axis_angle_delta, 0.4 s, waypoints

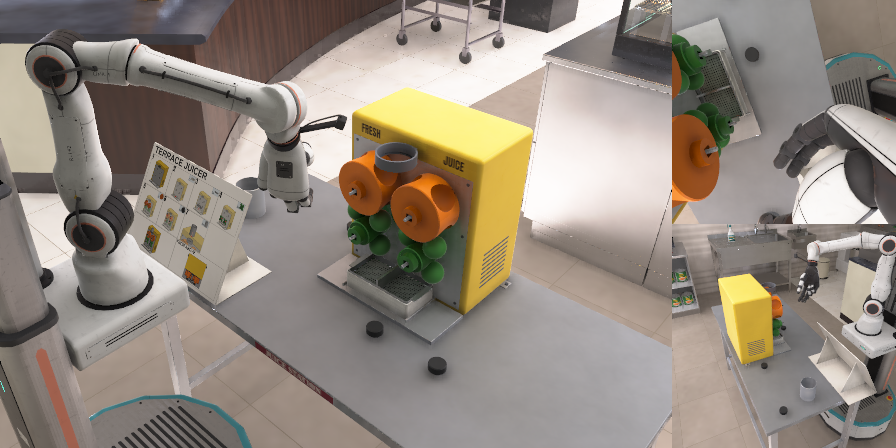R 448 -236 372, 71 53 -46, -41 -23 -88, 58, tips 21 27 177, 33 106 178, 9 106 178, -14 57 94, -30 56 85. Base. Camera -469 -1208 1135, 60 57 -56, 69 -73 -1

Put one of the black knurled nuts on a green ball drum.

position: 4.5 8.4 0.1; rotation: -0.32 0.77 0.55 24.7; gripper: 5.8; thumb: 0.0 0.0 0.0; index: 0.0 0.0 0.0; middle: 0.0 0.1 0.0; ring: 0.0 0.0 0.0; little: 0.0 0.0 0.0
base: 0.0 0.0 0.0
